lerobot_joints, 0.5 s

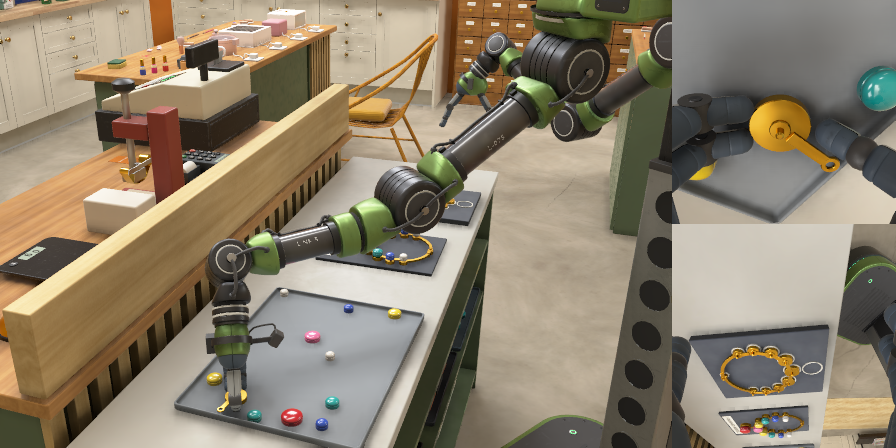R joints 9 42 77 35 -94 154, 699 -230 993, -14 22 -97, -84 -54 0, 126, tips 0 -75 146, 12 74 147, -12 74 147. L joints 75 50 36 -39 -77 -99, 193 884 826, 0 0 -100, -86 50 0, 37, tips 0 28 129, 12 -26 131, -12 -26 131. Torso joints 584. Base. Camera -711 1380 1608, 72 -57 -41, -62 -79 0
{"right_j1.pos": 9.3, "right_j2.pos": 42.3, "right_j3.pos": 77.1, "right_j4.pos": 35.4, "right_j5.pos": -93.7, "right_j6.pos": 153.9, "right_grip.pos": 100, "right_thumb_x.pos": 0.0, "right_thumb_y.pos": -74.9, "right_thumb_z.pos": 145.6, "right_index_x.pos": 11.5, "right_index_y.pos": 73.6, "right_index_z.pos": 146.7, "right_middle_x.pos": -11.5, "right_middle_y.pos": 73.6, "right_middle_z.pos": 146.7, "left_j1.pos": 74.7, "left_j2.pos": 49.7, "left_j3.pos": 36.2, "left_j4.pos": -39.5, "left_j5.pos": -77.1, "left_j6.pos": -98.8, "left_grip.pos": 30, "left_thumb_x.pos": 0.0, "left_thumb_y.pos": 28.1, "left_thumb_z.pos": 129.5, "left_index_x.pos": 11.5, "left_index_y.pos": -26.4, "left_index_z.pos": 130.8, "left_middle_x.pos": -11.5, "left_middle_y.pos": -26.3, "left_middle_z.pos": 130.7, "t1.pos": 584.2, "forward.pos": 0.0, "left.pos": 0.0, "turn_left.pos": 0.0}

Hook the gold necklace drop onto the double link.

{"right_j1.pos": 9.3, "right_j2.pos": 42.3, "right_j3.pos": 77.1, "right_j4.pos": 35.4, "right_j5.pos": -93.7, "right_j6.pos": 153.9, "right_grip.pos": 100, "right_thumb_x.pos": 0.0, "right_thumb_y.pos": -74.8, "right_thumb_z.pos": 145.6, "right_index_x.pos": 11.5, "right_index_y.pos": 73.6, "right_index_z.pos": 146.8, "right_middle_x.pos": -11.5, "right_middle_y.pos": 73.6, "right_middle_z.pos": 146.8, "left_j1.pos": 74.7, "left_j2.pos": 49.8, "left_j3.pos": 35.9, "left_j4.pos": -39.4, "left_j5.pos": -77.0, "left_j6.pos": -98.7, "left_grip.pos": 12, "left_thumb_x.pos": 0.0, "left_thumb_y.pos": 19.1, "left_thumb_z.pos": 126.9, "left_index_x.pos": 11.5, "left_index_y.pos": -19.0, "left_index_z.pos": 129.4, "left_middle_x.pos": -11.5, "left_middle_y.pos": -18.9, "left_middle_z.pos": 129.3, "t1.pos": 584.1, "forward.pos": 0.1, "left.pos": -0.1, "turn_left.pos": 0.0}
